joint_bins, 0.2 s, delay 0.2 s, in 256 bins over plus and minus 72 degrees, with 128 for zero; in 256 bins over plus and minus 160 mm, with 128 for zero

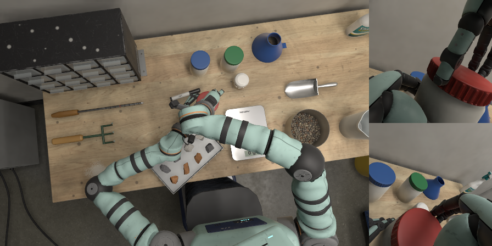R joints 138 20 -108 70 145 -114 156, 521 27 227, 0 0 -100, 62 -78 0, 69, tips 15 -1 105, 18 81 106, 3 80 105. L joints 61 58 -52 125 33 -50 151, 523 33 161, 22 -91 -34, -97 -23 -1, 70, tips 13 4 105, 17 -78 106, 4 -78 106. Torso joints 231. Camera 384 138 1047, 10 -3 -99, -14 -99 1

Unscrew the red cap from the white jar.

123 138 138 141 110 138 110 169 126 128 127 128 128 128 128 128 128 128 128 128 128 127 129 127 172 127 129 128 128 128 128 128 128 128 128
